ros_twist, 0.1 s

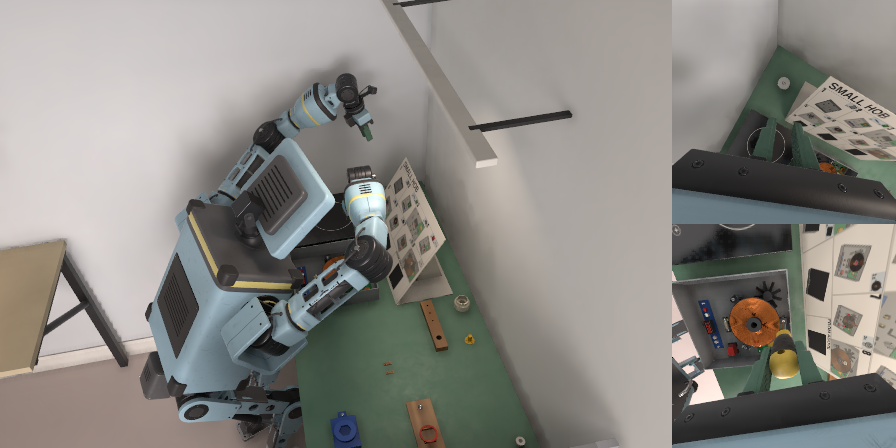R 493 -6 218, 1 1 -100, 99 -17 1, 31. L 662 270 352, 29 -1 -96, 0 -100 1, 22. Base. Camera -68 -1159 1454, 28 67 -68, 89 -44 -8

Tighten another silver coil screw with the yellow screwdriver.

right_twist: {linear: {x: 0.007, y: -0.014, z: 0.000}, angular: {x: 0.04, y: 0.00, z: -2.19}}
right_gripper: {position: 0.022}
left_twist: {linear: {x: 0.000, y: 0.000, z: 0.000}, angular: {x: 0.00, y: 0.00, z: 0.00}}
left_gripper: {position: 0.022}
cmd_vel: {linear: {x: 0.000, y: 0.000}, angular: {z: 0.00}}
